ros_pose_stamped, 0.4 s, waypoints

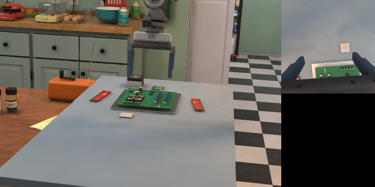R 597 225 143, -4 25 -97, 99 14 0, 110. Camera 199 1553 480, 29 -91 -28, -95 -31 3
pose: {position: {x: 0.5968, y: 0.2252, z: 0.1431}, orientation: {x: -0.649, y: -0.750, z: -0.085, w: 0.098}}
gripper: {position: 0.1099}

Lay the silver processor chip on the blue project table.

finished: true
